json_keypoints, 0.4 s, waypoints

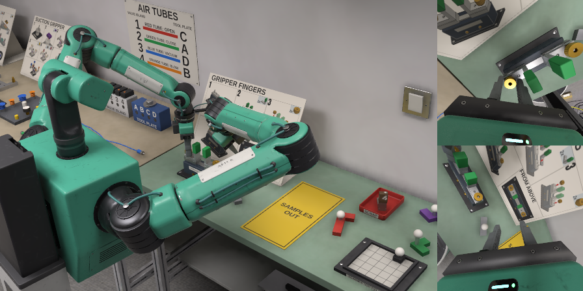R 597 -12 191, 53 24 -81, 85 -15 51, 43. L 562 225 87, 0 0 -100, -56 -83 0, 30. Base. Camera -463 -1254 1128, 54 68 -50, 76 -64 -6
{"right": {"points": [532.8, -40.7, 288.6, 570.2, -7.0, 175.2, 623.6, -16.5, 207.6]}, "left": {"points": [561.8, 224.5, 207.4, 547.7, 204.0, 87.4, 575.5, 245.2, 87.4]}, "base": [0.0, 0.0, 0.000]}

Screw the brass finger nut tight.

{"right": {"points": [532.9, -40.6, 288.8, 570.2, -6.8, 175.4, 623.7, -16.3, 207.8]}, "left": {"points": [561.5, 225.8, 206.2, 568.7, 202.0, 86.2, 554.2, 249.5, 86.2]}, "base": [0.0, 0.4, 0.000]}
